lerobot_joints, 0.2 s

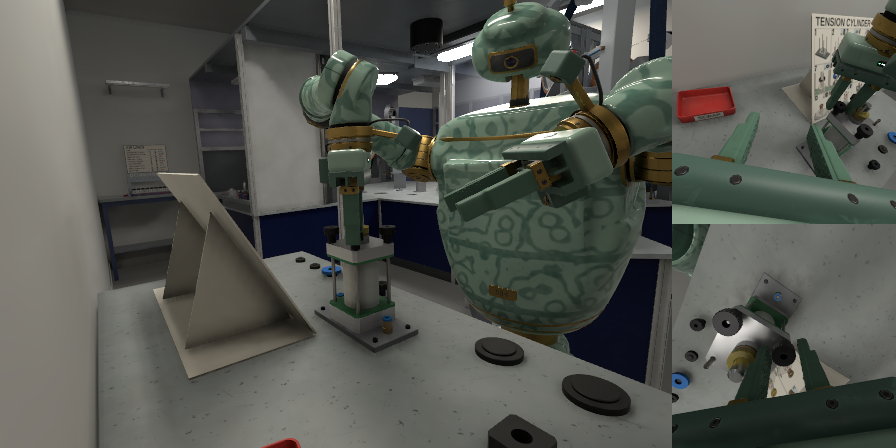R joints 128 16 -107 84 -95 101 -97, 536 -55 1015, 0 1 -100, 78 62 1, 31. L joints 88 60 -64 128 82 -52 -139, 537 118 1070, 61 -66 -43, -74 -68 0, 56. Torso joints 236. Base. Camera 893 317 1125, -64 -74 -18, -75 66 -5
{"right_j1.pos": 128.1, "right_j2.pos": 16.1, "right_j3.pos": -106.9, "right_j4.pos": 83.7, "right_j5.pos": -95.4, "right_j6.pos": 100.6, "right_j7.pos": -97.0, "right_grip.pos": 28, "left_j1.pos": 88.4, "left_j2.pos": 60.3, "left_j3.pos": -63.9, "left_j4.pos": 128.2, "left_j5.pos": 81.5, "left_j6.pos": -52.0, "left_j7.pos": -139.1, "left_grip.pos": 51, "t1.pos": 236.3, "forward.pos": 0.0, "left.pos": 0.0, "turn_left.pos": 0.0}

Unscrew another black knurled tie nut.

{"right_j1.pos": 127.8, "right_j2.pos": 16.2, "right_j3.pos": -106.2, "right_j4.pos": 84.0, "right_j5.pos": -96.5, "right_j6.pos": 101.2, "right_j7.pos": -66.2, "right_grip.pos": 28, "left_j1.pos": 88.4, "left_j2.pos": 60.3, "left_j3.pos": -63.9, "left_j4.pos": 128.2, "left_j5.pos": 81.5, "left_j6.pos": -52.1, "left_j7.pos": -139.1, "left_grip.pos": 51, "t1.pos": 236.3, "forward.pos": 0.0, "left.pos": 0.0, "turn_left.pos": 0.0}
